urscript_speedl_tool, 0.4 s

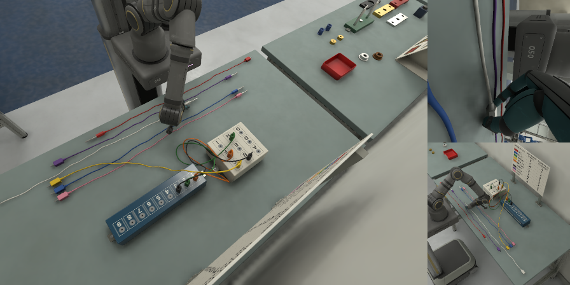R -47 736 581, 56 71 44, -62 0 79, 10, tips 12 23 105, 12 55 105, 5 37 63. Base. Camera 747, 8 87 48, 100 -10 0

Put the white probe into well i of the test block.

speedl(in_tool([-0.001, 0.000, -0.002, 0.00, 0.00, 0.00]), a=5)
rq_move(255)
set_thumb([0.002, 0.033, -0.008])
set_index([0.005, -0.029, -0.008])
set_middle([0.002, -0.001, -0.007])
set_base([0.000, 0.000, 0.000])
